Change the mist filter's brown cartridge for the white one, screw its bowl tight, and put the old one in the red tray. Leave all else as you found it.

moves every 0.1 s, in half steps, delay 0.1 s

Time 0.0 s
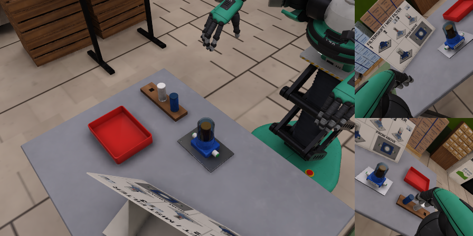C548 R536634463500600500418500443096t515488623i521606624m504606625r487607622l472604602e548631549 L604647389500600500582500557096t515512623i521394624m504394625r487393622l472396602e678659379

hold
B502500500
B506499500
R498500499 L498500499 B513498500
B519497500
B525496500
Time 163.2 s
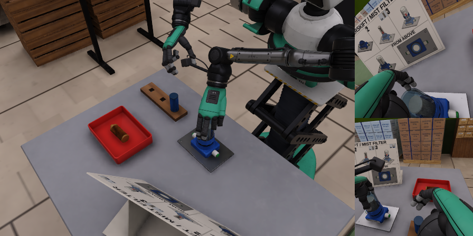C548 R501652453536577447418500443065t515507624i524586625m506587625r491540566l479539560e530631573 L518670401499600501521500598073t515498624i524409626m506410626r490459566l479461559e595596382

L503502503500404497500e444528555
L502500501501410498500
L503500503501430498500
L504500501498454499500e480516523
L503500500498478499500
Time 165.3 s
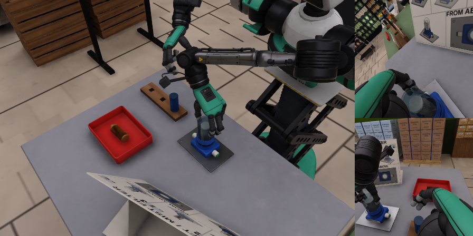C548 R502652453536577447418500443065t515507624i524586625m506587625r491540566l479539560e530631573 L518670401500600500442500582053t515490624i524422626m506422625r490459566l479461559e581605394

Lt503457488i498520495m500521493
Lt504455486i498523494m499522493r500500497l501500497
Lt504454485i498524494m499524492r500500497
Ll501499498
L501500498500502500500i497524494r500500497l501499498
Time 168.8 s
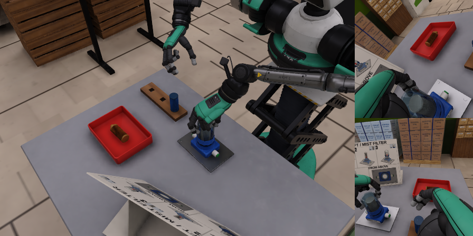C548 R502652453537577447418500443065t515507624i524586625m506587625r491540566l479539560e530631573 L518671401500600499597500525048t515487624i524424625m506424625r489457556l477458551e613602365

L500498500500540500500
L500498500502540501500t503461489i498518496m500519494
L500498500502538501500t503457487i498520495m499521493
L500498500500538500500t504453484i497523494m499523492e505516491
L499498502500538500500
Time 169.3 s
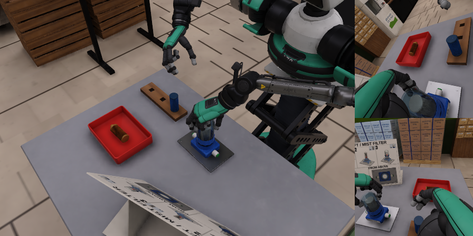C548 R502652453536577447418500443065t515507624i524586625m506587625r491540566l479539560e530631573 L517671401500600500599500490048t515487624i524424625m506424625r489457556l477458551e617607361

L499498502500538500500
L500498500500538500500
L500498500500540500500
L500498500500540500500
L500498500500538500500
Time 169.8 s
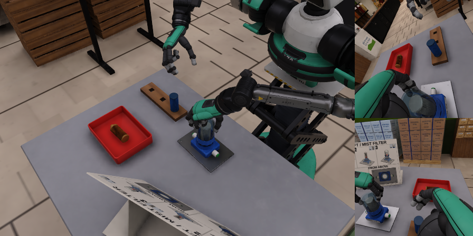C548 R501652453536577447418500443065t515507624i524586625m506587625r491540566l479539560e530631573 L517671401500600499590500456048t516487624i523424625m505425625r489457556l477458551e617613359

L502498501500538500500
L502498501501538498500e482520503
L499498502501540498500
L500498503500540500500t501461489i498519496m501519494
L502498501500538500500t500462489i498518496m501518494
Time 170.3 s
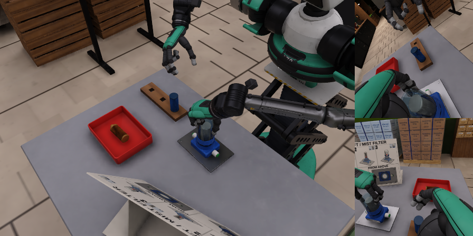C548 R502652453537577447418500443065t515507624i524586625m506587625r491540566l479539560e530631573 L517671401500600500569500427048t516487624i523424625m505425625r489457556l477458551e613620359

L502500501500538500500t501457487i498520495m500520493
L502500501500540500500t500465491i499516496m500517494e473510513
L502500501500540500500t500464490i498517496
L500500503500538500500t501460488i498519495m500520493
L500500500500538500500t501464490i498517496m500518494
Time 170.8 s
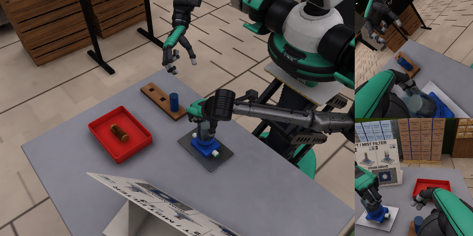C548 R502651453536577447418500443065t515507624i524586625m506587625r491540566l479539560e530630573 L517671401499600500539500408048t515487624i524424625m506424625r489457556l477458551e606624362

L500498500498538499500t502459489i498519496m500520494
L500498503498538499500t503455486i498521495m500522492
L500500503500538500500t503454484i497522494m500523491
L500500503500536500500e468498525
L500500503498530499500m499523492
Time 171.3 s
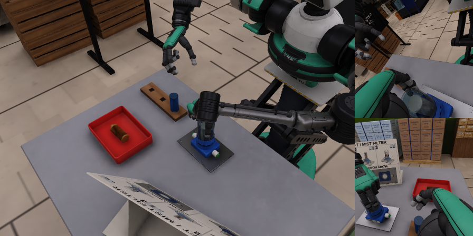C548 R502652453536577447418500443065t515507624i524586625m506587625r491540566l479539560e530631573 L517671401499600501505501400048t515487624i524424625m507424625r489457556l477458551e598627366

L500500503498522499500
L500498503500512500500
hold
hold
hold
Lt502466492i498515497m500516495
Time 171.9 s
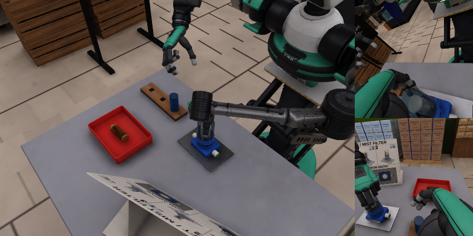C548 R502652453536577447418500443065t515507624i524586625m506587625r491540566l479539560e530630573 L517671401500600500491500400048t515487624i524424625m506424625r489457556l477458551e594627370

Lt500490499i500505499m500505499
Lt500501500i500499500m500499500
Lt500501500i500498500
L499500502t500501500i499498500m500498500
Li500497500m500497500
Lt499504499i500494500m500494500r500501502l500500501
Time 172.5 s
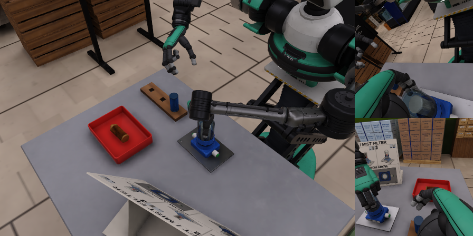C548 R502652453536577447418500443065t515507624i524586625m506587625r491540566l479539560e530630573 L517671402500600500491500400054t515491624i524422625m506423625r489457556l477458551e594627370

Lt499507499i500489500m500489500r500502504l500501503
Lt499510500i500488500m500489500r501503505l501502506
Lt500505500i500493500r500501506l501501504
Lt501500501r500500504l502502504
Lr500500502l501501503
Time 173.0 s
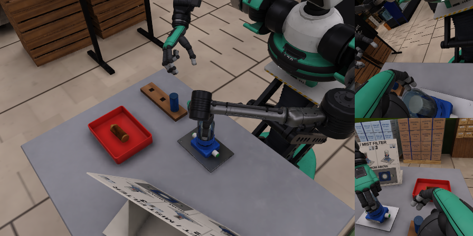C548 R501652453536577447418500443065t515507624i524586625m506587625r491540566l479539560e530630573 L517671402500600500491500400075t514500624i524410625m506410625r490460562l478460556e593627370

L501498498500496500500r500500502
L501498498500482500500t500499500r500500502l500500502
L501498496500464500500r500500502
L501498496500438500500r500500502e554488460
L501498498499416502500
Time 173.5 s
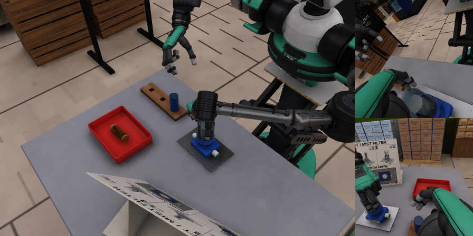C548 R501652453537576447418500443065t515507624i524586625m506587625r491540566l479539560e530630573 L517671401500600500511500401073t515497624i524410625m506409625r490460565l479461559e597627367

L501500498500404500500
L500496500502402501500e570462471
L502498501502404501500
L503498503500408503500
L503504503499412502500e525436508
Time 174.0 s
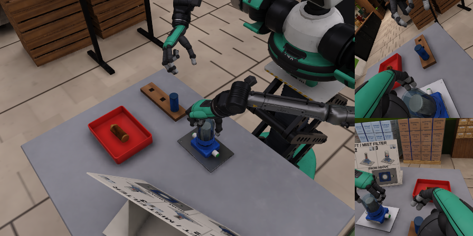C548 R502651453536577447418499443065t515507624i524586625m506587625r491540566l479539560e530630573 L518670401501600500582499443073t515497624i524410625m506409625r490460566l479461559e614618359

L500498500500414500500
L500500500500414500500
L500496500499414502500
L502500501499410502500e463452539
L500498500500406500500
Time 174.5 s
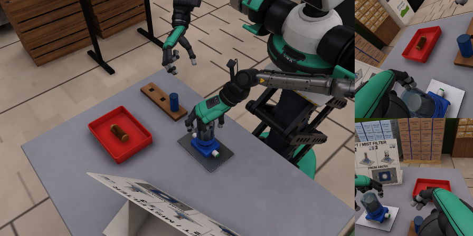C548 R501652453537577447418500443065t515507624i524586625m506587625r491540566l479539560e530631573 L518671401500600500598500519073t515497624i524410625m506409625r490460566l479461559e616603364

L498498499498404499500e438464555
L500502500498402499500
L499500502498402499500e432484565
L500502500498402499500
L500500500498402499500e431526551
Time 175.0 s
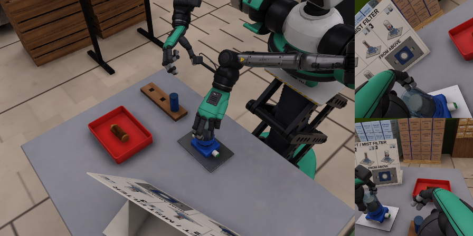C548 R502652453537577447418500443065t515507624i524586625m506587625r491540566l479539560e530630573 L518671401499600501548500588073t515497624i524410625m506409625r490460566l479461559e601595377

L500498503500402497500
L503502503500402497500
L500500503500404497500e446526556
L500502503500416497500
L502500501501440498500
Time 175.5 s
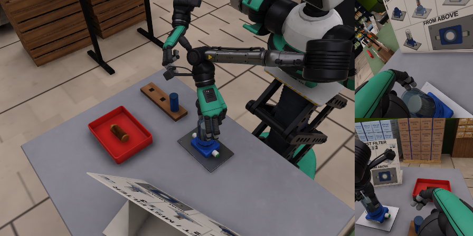C548 R501651453536577447418500443065t515507624i524586625m506587625r491540566l479539560e530631573 L518671401500600500462500593073t515497624i524410625m506409625r490460566l479461559e585602390

L504502501501466498500
L503498500500486500500
hold
hold
L500500500
Lt500495500i500505500m500505500
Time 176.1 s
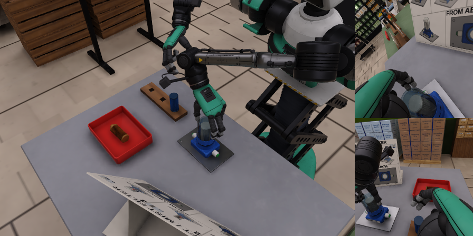C548 R502652453536577447418500443065t515507624i524586625m506587625r491540566l479539560e530631573 L518671401500600500442500582073t515497624i524410625m506409625r490460566l479461559e581605393

hold
Lt500495500i500505500m500505500
Lt500495500i500505500m500505500
Lt500496500i500505500m500505500
Lt500496500i500505500m500505500
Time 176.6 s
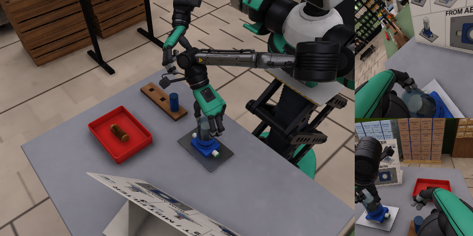C548 R502652453536577447418500443065t515507624i524586625m506587625r491540566l479539560e530631573 L518671401500600500443500582060t515491624i524417625m506416625r490460566l479461559e581605393

Lt500496500i500505500m500505500
Lt500496500i500505500m500505500
Lt500501500i500501500m500505500
Lt500492500i499504500m500504499
Lt501474496i499512499m500511497r500500497l500499498
Lt503458488i498520496m500518494l501500497
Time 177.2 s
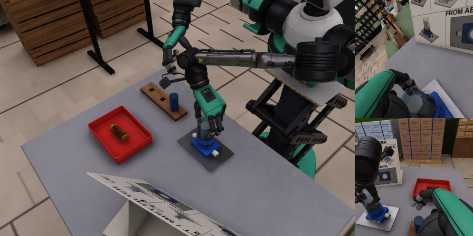C548 R502652453536577447418500443065t515507624i524586625m506587625r491540566l479539560e530631573 L518671401500600500443500582051t515488625i524421625m506422625r490460566l479461559e581605393

Lt504455485i498522495m500521493r500500497l501499497
Lt504454484i498525494m499523492r500500497l501499498
Lr500500497l500500498
Ll500500498
Lm500523492r500500497l500500498
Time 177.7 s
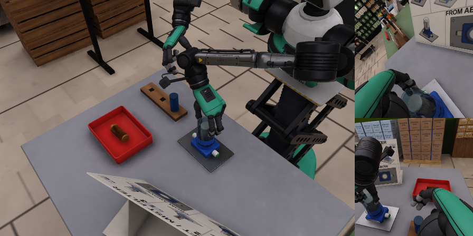C548 R501652453536577447418500443065t515507624i524586625m506587625r491540566l479539560e530631573 L518671402500600500443500582048t515485625i524422626m505423625r490460561l479460555e581606393

hold
Lr500499497l500499498
L501498498500504500500
L501498498500512500500
L500498500500522500500r500499498l500499499e508486497
L500498500500530500500
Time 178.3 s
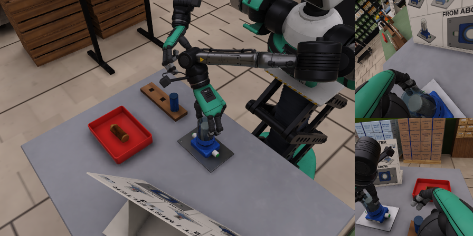C548 R501652453537576447418500443065t515507624i524586625m506587625r491540566l479539560e530631573 L518671401500600500447500585048t515485625i524422626m506423625r490459557l478459552e581605393

L498498499500536500500
L501498498500538500500r499499499l500500499
L501498498500538500500
L501498498500538500500
L500498500500538500500e520482486
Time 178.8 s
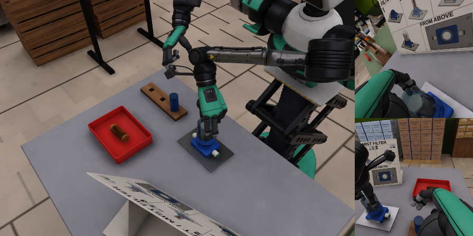C548 R501652453537576447418500443065t515507624i524586625m506587625r491540566l479539560e530631573 L518671401500600500478500598048t515485625i525422626m506423625r490458556l478458551e585601389

L501498498500538500500
L501498498500540500500
L498498499500538500500
L498498499500538500500
L500498500499538502500
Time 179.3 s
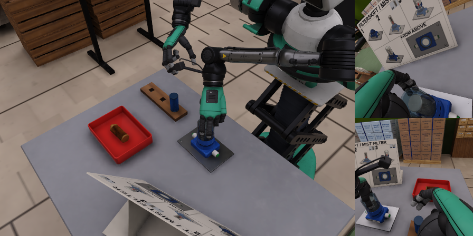C548 R502652453537576447418500443065t515507624i524586625m506587625r491540566l479539560e530631573 L518671401501600500514500599048t515485625i525422626m506423625r489457556l478458551e591598384

L500498500499538502500t506455483r500499500
L500498500500538500500e526492480
L498498499500538500500
L498500499500538500500
L498500499500538500500
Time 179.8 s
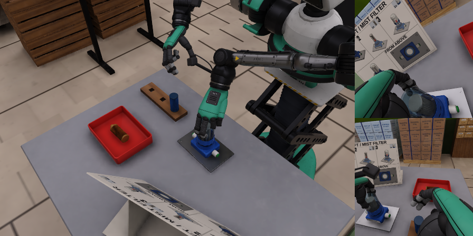C548 R502652453537577447418500443065t515507624i524586625m506587625r491540566l479539560e530631573 L518671401500600500547500588048t516485624i525422626m506423625r490457556l478458551e597597379

L497500500502538501500
L497500500502538501500e527502476
L497500500500538500500
L497500500500538500500
L497500500500538500500
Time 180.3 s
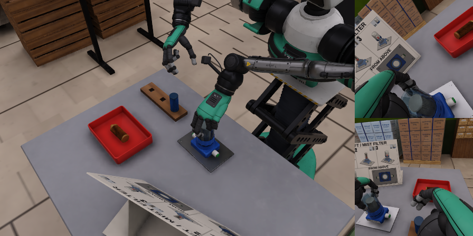C548 R502651453536577447418499443065t515507624i524586625m506587625r491540566l479539560e530630573 L518671400500600499575500566048t516486624i524423626m506424625r490457556l478458551e604598372

L497500500500540500500
L499500502500540500500e526508480
L499500502503538500500t505454484m500521493
L499500502503538500500
L499500502500538500500
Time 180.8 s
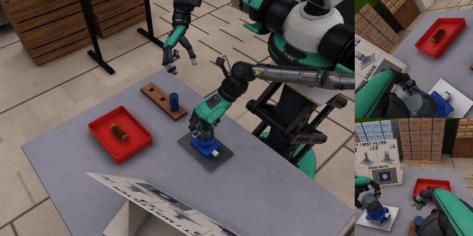C548 R502651453536577447418500443065t515507624i524586625m506587625r491540566l479539560e530630573 L518671400500600500593500536048t516486624i525423626m506424625r490457556l478458551e611601367

L499500502500538500500
L499500502500538500500
L499500502500538500500e512512489
L499500502500538500500
L499500502501538498500
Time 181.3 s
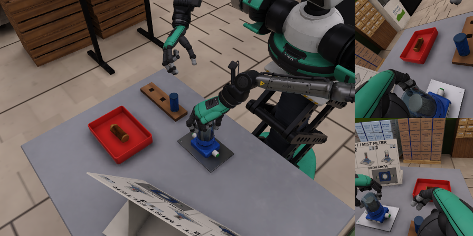C548 R502651453536577447418500443065t515507624i524586625m506587625r491540566l479539560e530630573 L518671400500600499600500501048t516486624i525423626m506424625r490457556l478458551e616605363

L499500502501538498500
L500500503502538501500
L500500503500538500500
L500500503500540500500
L502500504500540500500
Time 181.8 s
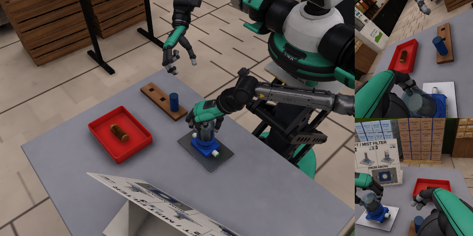C548 R502652453536577447418500443065t515507624i524586625m506587625r491540566l479539560e530630573 L517671400500600499594500467048t516486624i525423626m506424625r490457556l478458551e617611360

L502500504500538500500i496525493
L500500503500538500500
L502500504501540498500e486520501
L500498503500540500500
L500500503500538500500
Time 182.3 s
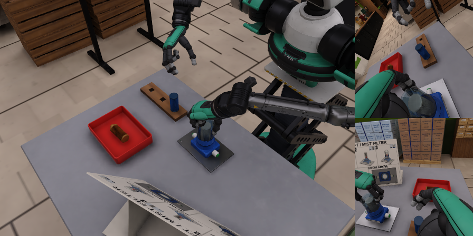C548 R502652453536577447418500443065t515507624i524586625m506587625r491540566l479539560e530630573 L517671401500600500576500435048t515486624i523423625m506424625r490457556l478458551e615618359

L500500503500538500500
L503500503500538500500
L503500503498538499500
L503500503498540499500
L503500503500540500500e471508515
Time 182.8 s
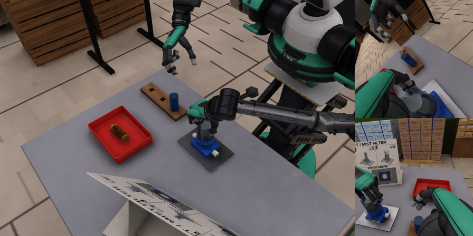C548 R501652453536577447418500443065t515507624i524586625m506587625r491540566l479539560e530631573 L517671401500600500550500413048t516486624i523423625m506424625r490457556l478458551e609624360

L503500503500538500500
L503500503498538499500
L503500503498538499500
L503500503500540500500
L503500503498540499500
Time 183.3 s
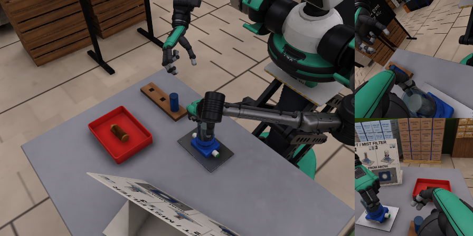C548 R501652453536577447418500443065t515507624i524586625m506587625r491540566l479539560e530631573 L517671401499600500516500401048t516486624i523423625m506424625r490457556l478458551e601626365

L503500503498534499500e469498523
L503500503498526499500
L503500503498518499500
Lt503454484i498524494
hold
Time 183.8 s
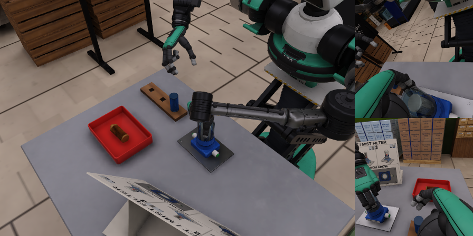C548 R501652453537577447418500443065t515507624i524586625m506587625r491540566l479539560e530631573 L517671401499600500491500400047t516486624i523423625m506424625r490457556l478458551e594627369

hold
Lt501475495i499512498m500510497
Lt501500500i499500500m500501500
Lt501501500i500499500m500499500
Lt501501500i500498500m500498500
L501500498t501500500i500497500m500497500
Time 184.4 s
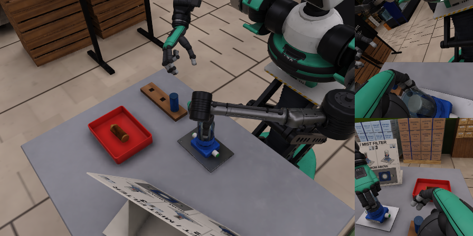C548 R501652453537577447418500443065t515507624i524586625m506587625r491540566l479539560e530631573 L517671402499600500491500400051t516490624i523422625m505424625r490457556l478458551e594627370

Lt501501500i500497500m500497500
Lt500506499i500492500m500492500r500502504l500501503
Lt500509500i500487500m501487500r500501503
Lt499507500i500489500m501490500r500502507l501502506
Lt499503500i501495500r500500504l501501503
Lt499500500i501500500r500500504
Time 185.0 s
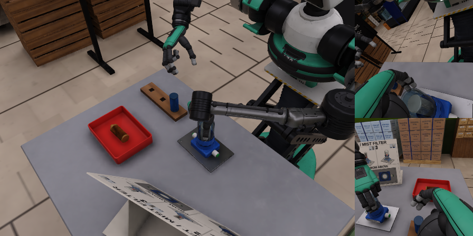C548 R502652453536577447418500443065t515507624i524586625m506587625r491540566l479539560e530631573 L517671402500600500491500400073t516498624i523409626m506411625r490458560l478460554e594627370

Lr500500502l500500502
L500500500500492500500t500499500i500501500r500500502
L501500498500476500500r500500502
L501500496500452500500l501500502
L501498498500426500500r500501501e564486458
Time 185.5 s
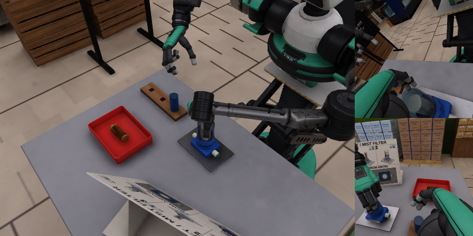C548 R501652453537576447418500443065t515507624i524586625m506587625r491540566l479539560e530631573 L517672401500600499499499400073t515497624i524409625m506410625r490459564l478461558e596627368

L501498498502410501500
L503496500502404501500r500501501e574466464
L502498501502404501500
L500496503500406503500
Re500502500 L500500503499410502500e534438501
